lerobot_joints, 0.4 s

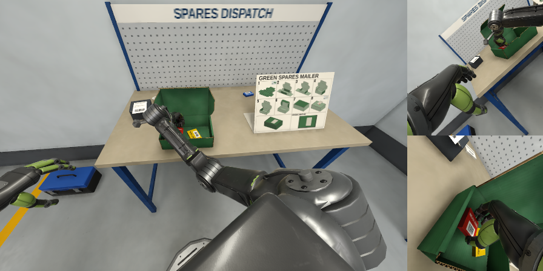R joints 42 -2 -15 83 -31 -101 27, 590 -226 55, -10 -28 -95, 86 -51 7, 50, tips 15 13 124, 21 79 126, 4 76 126, -13 69 121, -27 72 109. L joints 36 67 -34 121 80 -40 -4, 473 192 149, 30 -31 -90, -64 64 -43, 80, tips 15 1 124, 21 -94 125, 4 -94 126, -13 -95 122, -27 -96 107. Torso joints 440. Base. Head -35 45. Camera 90 -45 531, 58 -41 -71, -57 -82 0
{"right_j1.pos": 41.6, "right_j2.pos": -1.6, "right_j3.pos": -14.7, "right_j4.pos": 83.2, "right_j5.pos": -30.7, "right_j6.pos": -100.8, "right_j7.pos": 27.2, "right_grip.pos": 52, "right_thumb_x.pos": 15.3, "right_thumb_y.pos": 12.7, "right_thumb_z.pos": 124.5, "right_index_x.pos": 20.9, "right_index_y.pos": 79.4, "right_index_z.pos": 125.6, "right_middle_x.pos": 4.0, "right_middle_y.pos": 76.3, "right_middle_z.pos": 125.9, "right_ring_x.pos": -12.6, "right_ring_y.pos": 69.5, "right_ring_z.pos": 121.3, "right_little_x.pos": -27.4, "right_little_y.pos": 72.2, "right_little_z.pos": 109.1, "left_j1.pos": 36.3, "left_j2.pos": 67.3, "left_j3.pos": -34.0, "left_j4.pos": 120.8, "left_j5.pos": 80.4, "left_j6.pos": -40.4, "left_j7.pos": -4.1, "left_grip.pos": 83, "left_thumb_x.pos": 14.9, "left_thumb_y.pos": 0.6, "left_thumb_z.pos": 124.4, "left_index_x.pos": 21.2, "left_index_y.pos": -94.0, "left_index_z.pos": 125.3, "left_middle_x.pos": 4.1, "left_middle_y.pos": -94.0, "left_middle_z.pos": 125.5, "left_ring_x.pos": -12.6, "left_ring_y.pos": -94.5, "left_ring_z.pos": 121.7, "left_little_x.pos": -27.4, "left_little_y.pos": -95.7, "left_little_z.pos": 106.7, "t1.pos": 439.6, "forward.pos": 0.0, "left.pos": 0.0, "turn_left.pos": 0.0, "pan.pos": -35.0, "tilt.pos": 45.1}

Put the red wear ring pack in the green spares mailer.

{"right_j1.pos": 40.8, "right_j2.pos": -1.8, "right_j3.pos": -12.8, "right_j4.pos": 78.2, "right_j5.pos": -28.8, "right_j6.pos": -97.6, "right_j7.pos": 28.3, "right_grip.pos": 37, "right_thumb_x.pos": 16.2, "right_thumb_y.pos": 27.6, "right_thumb_z.pos": 122.5, "right_index_x.pos": 20.6, "right_index_y.pos": 70.5, "right_index_z.pos": 124.6, "right_middle_x.pos": 4.3, "right_middle_y.pos": 71.4, "right_middle_z.pos": 124.8, "right_ring_x.pos": -12.6, "right_ring_y.pos": 69.4, "right_ring_z.pos": 121.3, "right_little_x.pos": -27.5, "right_little_y.pos": 72.7, "right_little_z.pos": 109.1, "left_j1.pos": 36.3, "left_j2.pos": 67.2, "left_j3.pos": -34.0, "left_j4.pos": 120.8, "left_j5.pos": 80.4, "left_j6.pos": -40.5, "left_j7.pos": -4.1, "left_grip.pos": 83, "left_thumb_x.pos": 15.0, "left_thumb_y.pos": 0.5, "left_thumb_z.pos": 124.4, "left_index_x.pos": 21.2, "left_index_y.pos": -94.2, "left_index_z.pos": 125.3, "left_middle_x.pos": 4.2, "left_middle_y.pos": -94.2, "left_middle_z.pos": 125.6, "left_ring_x.pos": -12.6, "left_ring_y.pos": -94.7, "left_ring_z.pos": 121.7, "left_little_x.pos": -27.4, "left_little_y.pos": -95.7, "left_little_z.pos": 106.9, "t1.pos": 439.6, "forward.pos": 0.0, "left.pos": 0.0, "turn_left.pos": 0.0, "pan.pos": -34.9, "tilt.pos": 45.1}
